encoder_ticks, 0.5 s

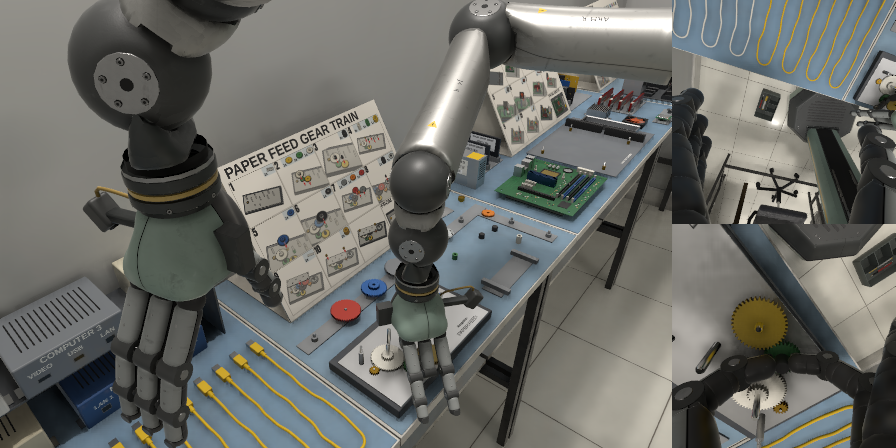R joints 94 2 -114 102 -64 1 55, 405 49 829, -3 3 -100, -68 73 5, 8, tips 0 -15 128, 23 91 138, 0 11 130, -23 91 139. L joints -18 145 19 113 -56 42 -125, 474 341 1121, 0 0 -100, 0 -100 0, 126, tips 0 76 145, 23 -74 147, 0 -74 147, -23 -74 147. Torso joints 729. Base. Camera 233 533 1426, 44 -71 -55, -87 -49 -5
3118,2073,752,3205,1323,2056,2676,8,0,-15,128,23,91,138,0,11,130,-23,91,139,1839,3696,2259,3334,1413,2522,627,126,0,76,145,23,-74,147,0,-74,147,-23,-74,147,729,0,0,2048

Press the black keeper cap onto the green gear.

3120,2073,754,3206,1321,2058,2677,0,0,-12,128,23,93,138,0,7,130,-23,90,138,1840,3696,2259,3335,1413,2522,627,126,0,76,145,23,-74,147,0,-74,147,-23,-74,147,729,0,0,2048
